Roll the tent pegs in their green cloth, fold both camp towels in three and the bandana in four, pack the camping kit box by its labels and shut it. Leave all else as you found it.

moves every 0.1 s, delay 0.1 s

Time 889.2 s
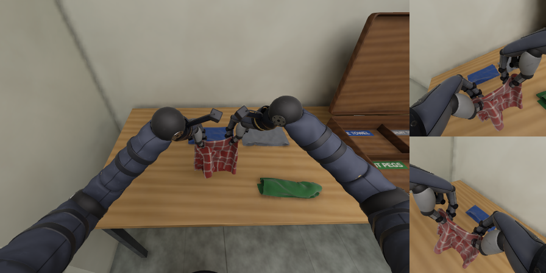C545 R522603350472596491468499595000t516539624i523553626m506555625r490542558l479541552e603593289 L498603345530595501504500400000t516459623i524445625m505445625r489457556l478458551e426607296 E500545

R515482500499497500500 L515481498500498500500e509480517
R509488501 L509489498e506486511
L503496499
L499500500
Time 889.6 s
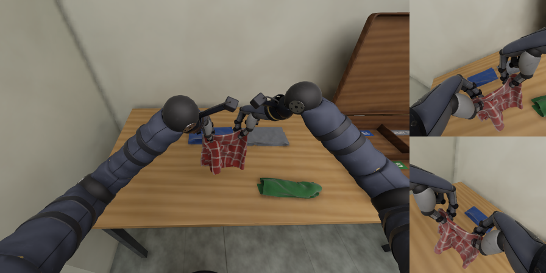C545 R527597349472595489465500594000t516539624i523553626m506555625r490542558l479541552e605590289 L503597344530595502507500400000t516459623i524445625m505445625r489457556l478458551e429601301 E500545

hold
hold
hold
hold
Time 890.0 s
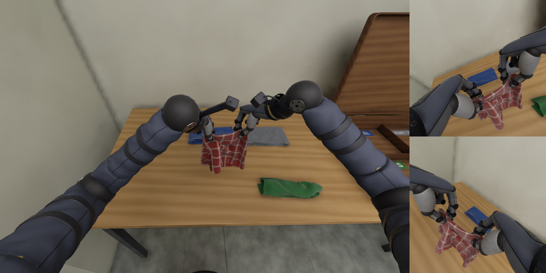C545 R527597349472595489465500594000t516539624i523553626m506555625r490542558l479541552e606590289 L503597344530595502507500400000t516459623i524445625m505445625r489457556l478458551e429601301 E500545

hold
hold
hold
hold
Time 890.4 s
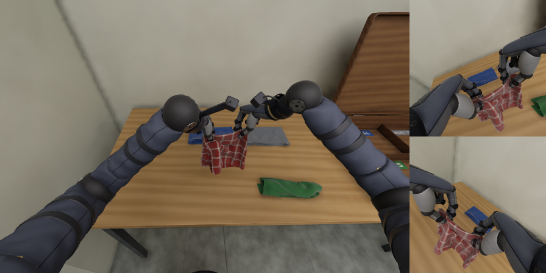C545 R527597349472595489466500594000t516539624i523553626m506555625r490542558l479541552e606590289 L503597344530595502507500400000t516459623i524445625m505445625r489457556l478458551e429601301 E500545

hold
hold
B500500498
B500500494
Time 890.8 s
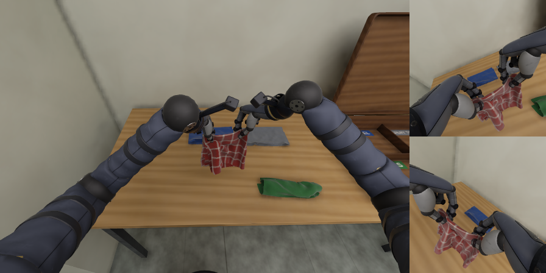C545 R527597349472595489465500594000t516539624i523553626m506555625r490542558l479541552e606590289 L503597344530595502507500400000t516459623i524445625m505445625r489457556l478458551e429601301 E500545

B500500488
B500500481
B500500475
R502500499 B500500469
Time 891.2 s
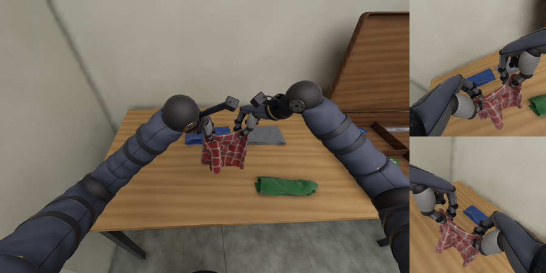C545 R527597349472595489465500594000t516539624i523553626m506555625r490542558l479541552e606590288 L503597344530595502507500400000t516459623i524445625m505445625r489457556l478458551e430601302 E500545

L501500500 B500500463
B500500458
B500500453
L501499499 B500500448
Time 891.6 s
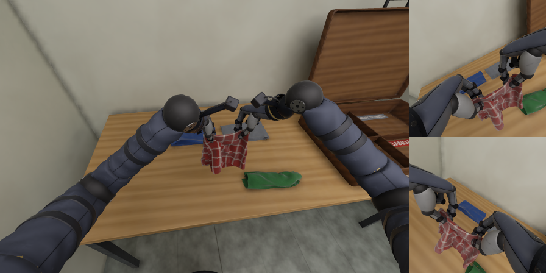C545 R527597349472595489465500594000t516539624i523553626m506555625r490542558l479541552e607590287 L503597344530595502507500400000t516459623i524445625m505445625r489457556l478458551e431601302 E500545

B500500443
R501499499 B500500439
B500500435
B500500431
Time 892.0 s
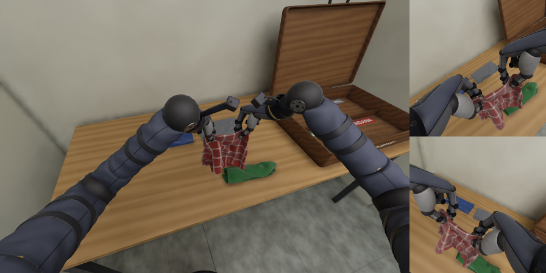C545 R527597349472595489466500594000t516539624i523553626m506555625r490542558l479541552e608590286 L503597344530595502507500400000t516459623i524445625m505445625r489457556l478458551e431601303 E500545

B500500427
L501500500 B500500424
R501500500 B500500422
B500500420
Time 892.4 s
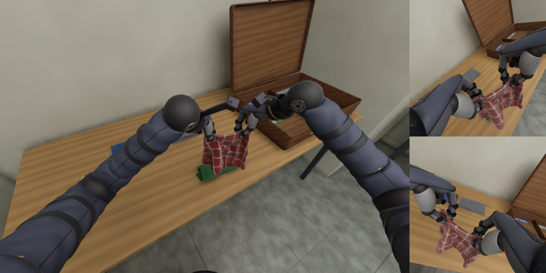C545 R527597349472595489465500594000t515539624i523553626m506555625r490542558l479541552e608590285 L504597344530595502507500400000t516459623i524445625m505445625r489457556l478458551e432601303 E500545

B500500418
B500500417
B500500416
B500500415
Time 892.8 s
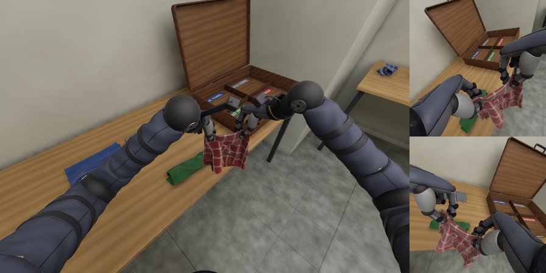C545 R528597349472595489466500594000t515539624i523553626m506555625r490542558l479541552e608590285 L504597344530595502507500400000t516459623i524445625m505445625r489457556l478458551e432601303 E500545

B500500415
B500500416
B500500417
B500500418
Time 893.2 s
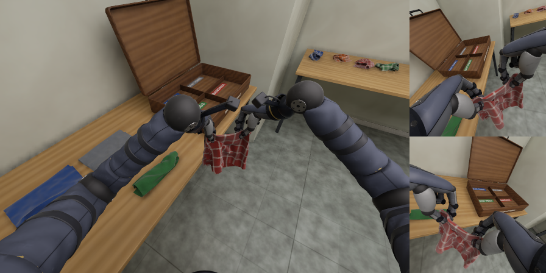C545 R528597349472595489465500594000t515539624i523554626m506555625r490542558l479541552e608590285 L504597344530595502507500400000t516459623i524445625m505445625r489457556l478458551e432601303 E500545

B500500420
B500500422
B500500425
B500500429
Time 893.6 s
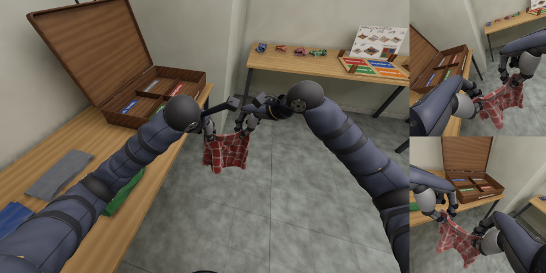C545 R528597349472595489465500594000t515539624i523554626m506555625r490542558l479541552e608590285 L504597344530595502507500400000t516459623i524445625m505445625r489457556l478458551e432601303 E500545

B500500432
B500500436
B500500440
B500500445
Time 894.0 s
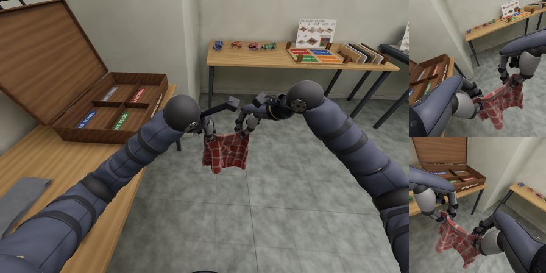C545 R528597349472595489465500594000t515539624i523554626m506555625r490542558l479541552e607590286 L504597344530595502507500400000t516459623i524445625m505445625r489457556l478458551e431601303 E500545

R499500500 B500500450
L498500500 B500500455
B500500460
R499499500 B500500465
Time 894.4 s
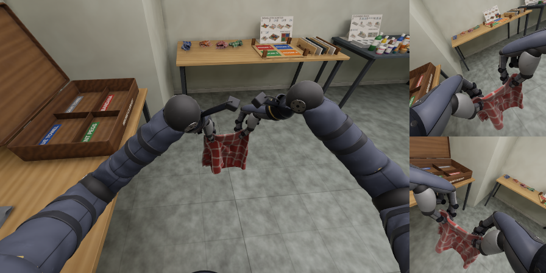C545 R527597349472595489465500594000t515539624i523554626m506555625r490542558l479541552e607590287 L503597344530595502507500400000t516459623i524445625m505445625r489457556l478458551e430601302 E500545

B500500471
R499500500 B500500478
B500500484
R498500500 L498499500 B500500490
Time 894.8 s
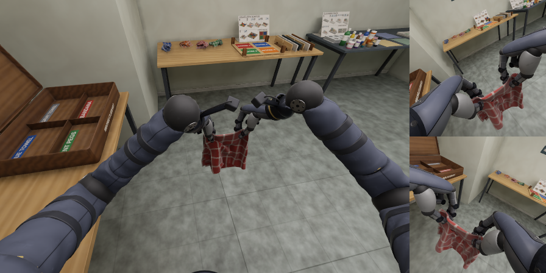C545 R527597349472595489465500594000t515539624i523554626m506555625r490542558l479541552e606590288 L503597344530595502507500400000t516459623i524445625m505445625r489457556l478458551e429601301 E500545

B500500495
B503500499
B508500500
B514500501
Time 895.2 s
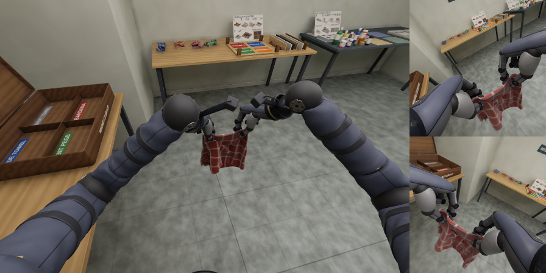C545 R527597350472595490466500594000t515539624i523554626m506555625r490542558l479541552e606591290 L503597345530595502507500400000t516459623i524445625m505445625r489457556l478458551e429601302 E500545

B520500501
B526500500
L500501501 B531500500
B537500500
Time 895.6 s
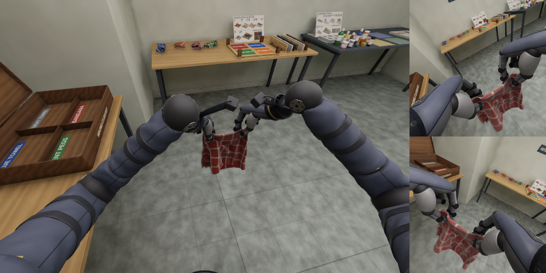C545 R527597350472595490466500594000t515539624i523554626m506555625r490542558l479541552e605591291 L503597344530595502507500400000t516459623i524445625m505445625r489457556l478458551e429601303 E500545

B542500500
B547500500
B552500500
B556500500
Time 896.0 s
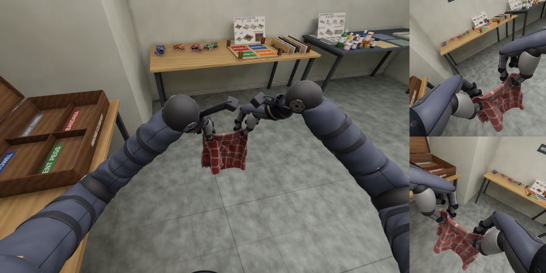C545 R527597350472595490466500594000t515539624i523554626m506555625r490542558l479541552e605590292 L503597344530595502507500400000t516459623i524445625m505445625r489457556l478458551e429601305 E500545

B559500500
B562500500
B565500500
B568500500
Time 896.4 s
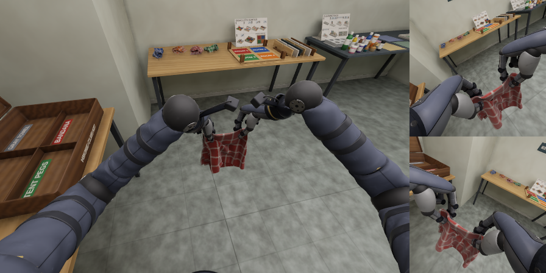C545 R527597350472595490466500594000t515539624i523554626m506555625r490542558l479541552e605590293 L503597344530595502507500400000t516459623i524445625m505445625r489457556l478458551e429601305 E500545

B570500499
B572500499
B572500500
B572500500
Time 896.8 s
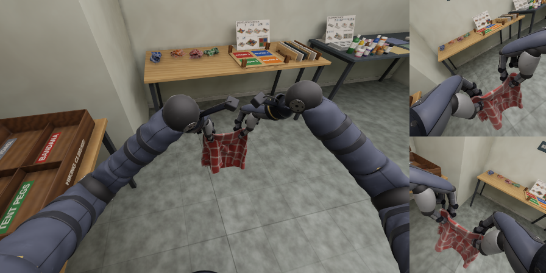C545 R527597349472595489466500594000t515539624i523554626m506555625r490542558l479541552e605590293 L503597344530595502507500400000t516459623i524445625m505445625r489457556l478458551e429601305 E500545

B572500500
B572500500
B571500500
B569500500
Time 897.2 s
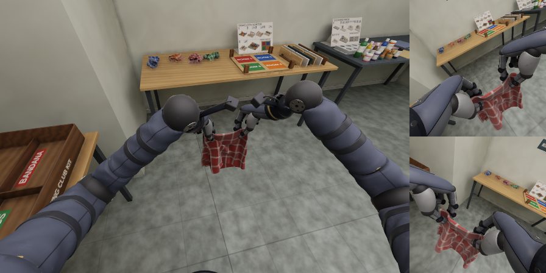C545 R527597349472595489466500594000t515539624i523554626m506555625r490542558l479541552e605590293 L503597344530595502507500400000t516459623i524445625m505445625r489457556l478458551e429601305 E500545

B567500500
B564500500
B561500499
B557500499
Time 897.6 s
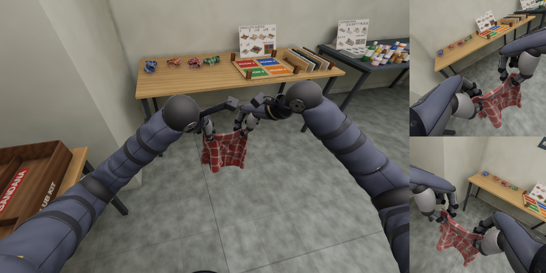C545 R527597349472595489465500594000t515539624i523554626m506555625r490542558l479541552e606590292 L503597344530595502507500400000t516459623i524445625m505445625r489457556l478458551e429601304 E500545

B553500500
B549500500
B545500500
B540500500
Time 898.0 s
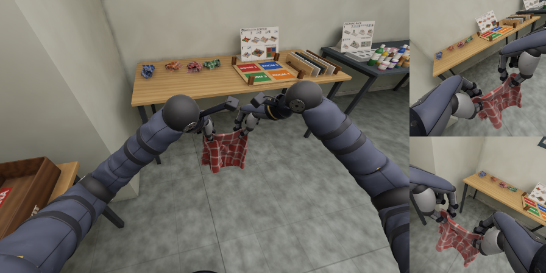C545 R527597349472595489465500594000t515539624i523554626m506555625r490542558l479541552e605590291 L503597344530595502507500400000t516459623i524445625m505445625r489457556l478458551e429601303 E500545

B534500500
B528500500
B523500500
B517500500
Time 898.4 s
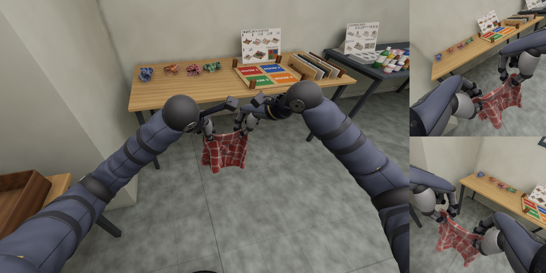C545 R527597349472595489465500594000t515539624i523554626m506555625r490542558l479541552e605590290 L503597344530595502507500400000t516459623i524445625m505445625r489457556l478458551e429601302 E500545

B511500500
hold
B502500502
B503500508
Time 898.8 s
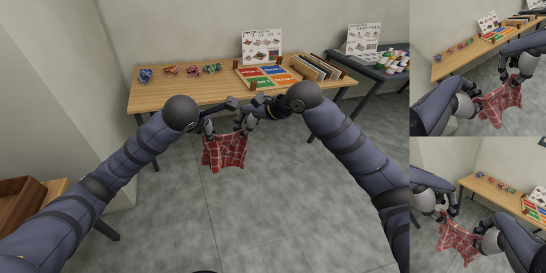C545 R527597349472595489465500594000t515539624i523554626m506555625r490542558l479541552e605590289 L503597344530595502507500400000t516459623i524445625m505445625r489457556l478458551e429601300 E500545

B505500515
B507500523
R499501502500500500500 L498501502500499500500 B510500529
B512500535
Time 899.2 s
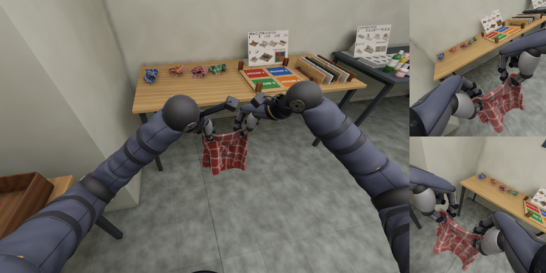C545 R527597349472595490466500594000t515539624i523554626m506555625r490542558l479541552e604591291 L503597344530595502507500400000t516459623i524445625m505445625r489457556l478458551e428601301 E500545

R499499500 B514500541
L499500500 B516501548
B518501553
R498501501 B520501557
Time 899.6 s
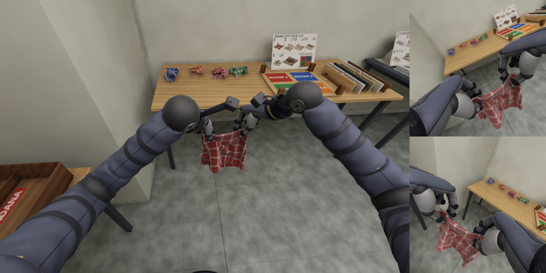C545 R527597350472595490466500594000t515539624i523554626m506555625r490542558l479541552e604591293 L503597344530595503507500400000t516459623i524445625m505445625r489457556l478458551e427601301 E500545

B521501562
L499500500 B523501567
B525502571
B526502574
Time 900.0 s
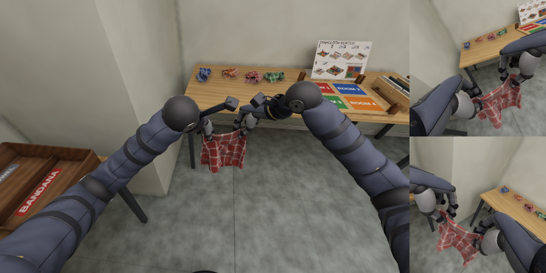C545 R527597350472595490466500594000t515539624i523554626m506555625r490542558l479541552e603591294 L503597344530595503507500400000t516459623i524445625m505445625r489457556l478458551e426601300 E500545

B526502576
B527502578
R499499499 L499499499 B528502581
B529502582
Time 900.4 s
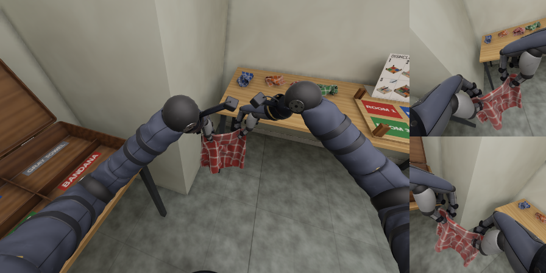C545 R527597349472595490465500594000t515539624i523554626m506555625r490542558l479541552e603591294 L503597344530595502507500400000t516459623i524445625m505445625r489457556l478458551e426601300 E500545

B529503583
B529503584
B528503582
B528503580
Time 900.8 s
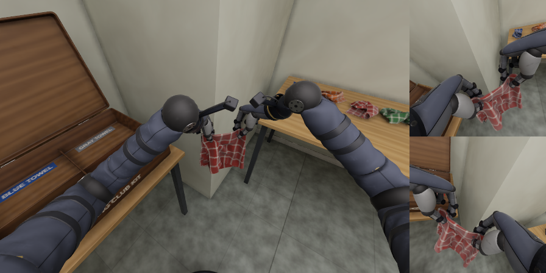C545 R526597349472595489465500594000t515539624i523554626m506555625r490542558l479541552e603591294 L503597344530595502507500400000t516459623i524445625m505445625r489457556l478458551e426601300 E500545

B528502579
B527502576
B526502576
B525502574
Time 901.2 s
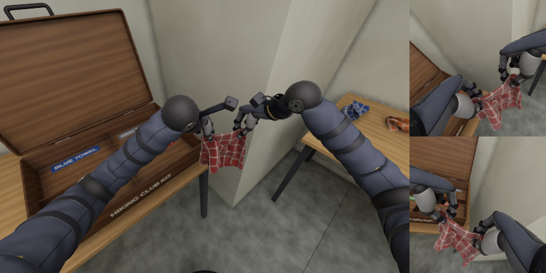C545 R526597349472595490465500594000t515539624i523554626m506555625r490542558l479541552e603591294 L503597344530595502507500400000t516459623i524445625m505445625r489457556l478458551e426601300 E500545

B524502569
B523502564
B521502560
B519502556
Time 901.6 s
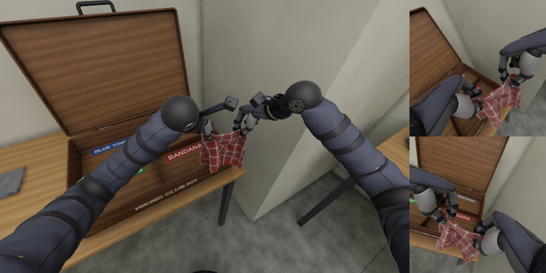C545 R526597349472595490465500594000t515539624i523554626m506555625r490542558l479541552e604591293 L503597344530595502507500400000t516459623i524445625m505445625r489457556l478458551e427601300 E500545

R501499499 B518502550
B516501544
L501500499 B513501538
B511501534
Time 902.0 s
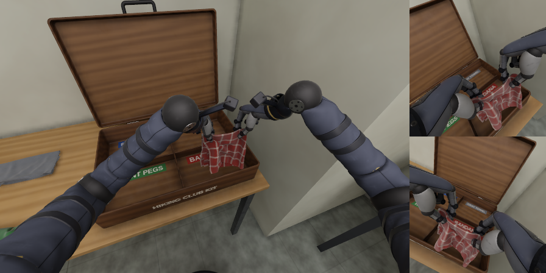C545 R527597349472595489465500594000t515539624i523554626m506555625r490542558l479541552e605590291 L503597344530595502507500400000t516459623i524445625m505445625r489457556l478458551e428601300 E500545

B509501528
R501500499 L500499499 B507501521
R501500499 B505501515
L501499499 B502501508
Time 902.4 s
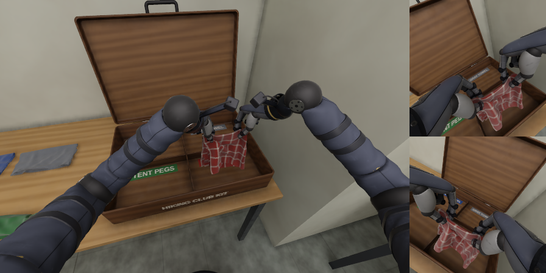C545 R527597349472595490465500594000t515539624i523554626m506555625r490542558l479541552e605591289 L503597344530595502507500400000t516459623i524445625m505445625r489457556l478458551e429601301 E500545

hold
hold
R501499499
R500500500
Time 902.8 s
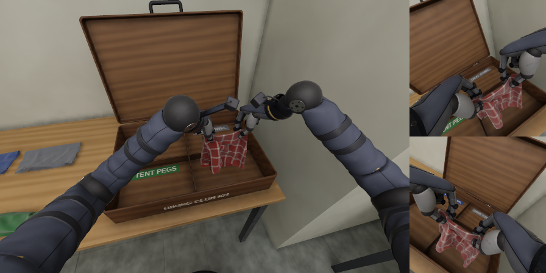C545 R527597350472595490466500594000t515539624i523554626m506555625r490542558l479541552e605591289 L503597344530595503507500400000t516459623i524445625m505445625r489457556l478458551e429601301 E500545

hold
hold
hold
B500500500
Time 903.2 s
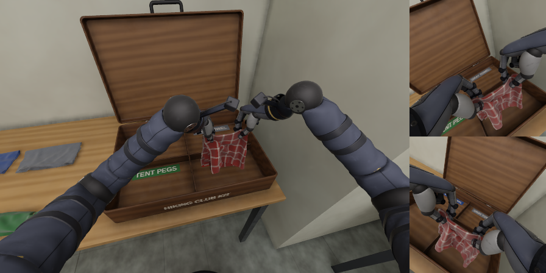C545 R527597349472595490466500594000t515539624i523554626m506555625r490542558l479541552e606591289 L503597344530595502507500400000t516459623i524445625m505445625r489457556l478458551e429601301 E500545

hold
hold
hold
hold
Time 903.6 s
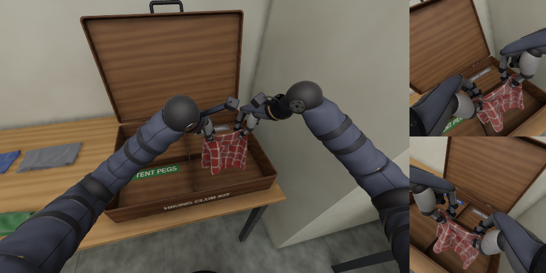C545 R527597349472595490466500594000t515539624i523554626m506555625r490542558l479541552e606591289 L503597344530595502507500400000t516459623i524445625m505445625r489457556l478458551e429601301 E500545

hold
hold
hold
hold
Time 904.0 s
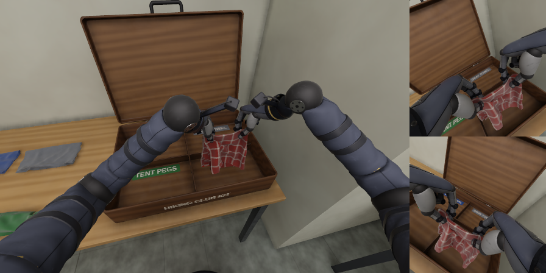C545 R527597349472595490466500594000t515539624i523554626m506555625r490542558l479541552e606591289 L503597344530595502507500400000t516459623i524445625m505445625r489457556l478458551e429601301 E500545

hold
R502507502 L502507501e495497501
R504514504 L504514503e490496501
R504517504 L504517505e493499499
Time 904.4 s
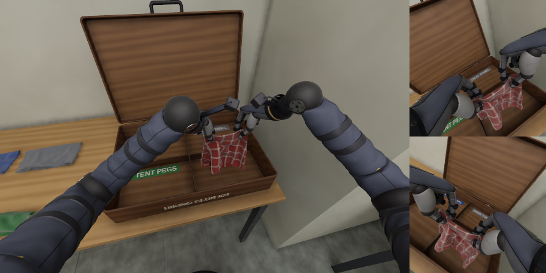C545 R528599350472595490466500594000t515539624i523554626m506555625r490542558l479541552e606592288 L504599345530595503508500400000t516459623i524445625m505445625r489457556l478458551e427600301 E500545

R504517504 L504517505
R504517504 L504517504
R504516504500499500500 L504516503
R504517504 L504516504
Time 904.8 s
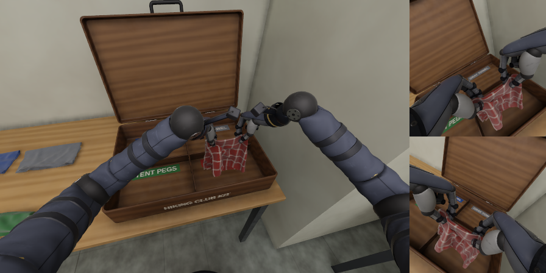C545 R529607352472595489465500594000t515539624i523554626m506555625r490542558l479541552e607594285 L506607347530595502507500400000t516459623i524445625m505445625r489457556l478458551e426603299 E500545

R504517504 L504517504500499500500
R504517502 L504518501
R504518499 L503518499
R503518497 L503518498
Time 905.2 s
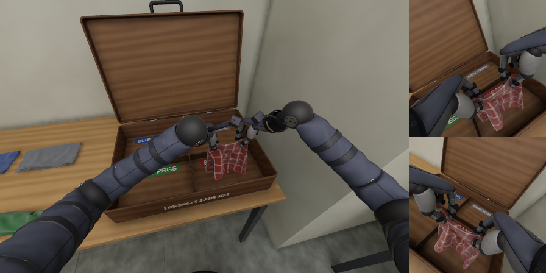C545 R531614353472595489465500594000t515539624i523554626m506555625r490542558l479541552e608597282 L507614348530595502508500400000t516459623i524445625m505445625r489457556l478458551e427606297 E500545

R503518497 L503519497
R504519498 L503519498
R504519498 L503519497
R503519494 L503518494
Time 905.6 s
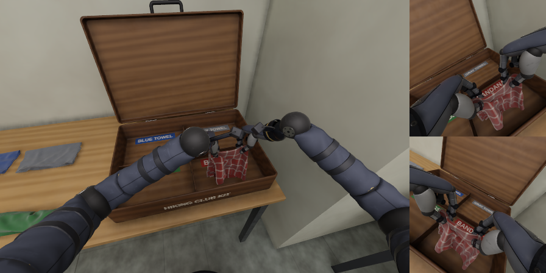C545 R533623352472595489465500594000t515539624i523554626m506555625r490542558l479541552e609600278 L509623347530595503508500400000t516459623i524445625m505445625r489457556l478458551e427610294 E500545

R503518489 L503518489e496507492
R502518487 L503518487
R502518489 L502518488
R501516497499500500500 L500515497499500499500
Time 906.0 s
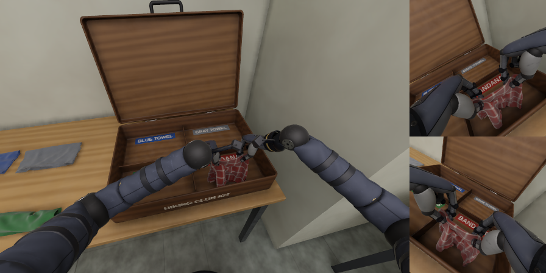C545 R534631348472595489465500594000t515539624i523554626m506555625r490542558l479541552e611602272 L510631342530595503508500400000t516459623i524445625m505445625r489457556l478458551e426613290 E500545

R499514505498500499500 L499514506497500499500
R497513509497500499500 L498513510497500500500
R497512510497500499500 L497512510497500500500
R498512510497500499500 L498511509497500499500
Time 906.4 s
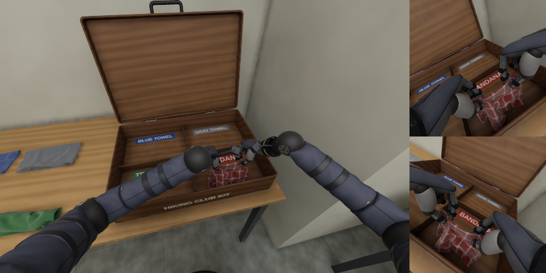C545 R533637350473595486465504594000t515539624i523554626m506555625r490542558l479541552e608604274 L510637344530595499508496400000t516459623i524445625m505445625r489457556l478458551e425614289 E500545

R498512509497500500500 L498512509497500499500
R497513511496500500500 L497513512497500499500
R497514514496500499500 L496514514496500499500
R497515516496500499500 L496515515496500499500
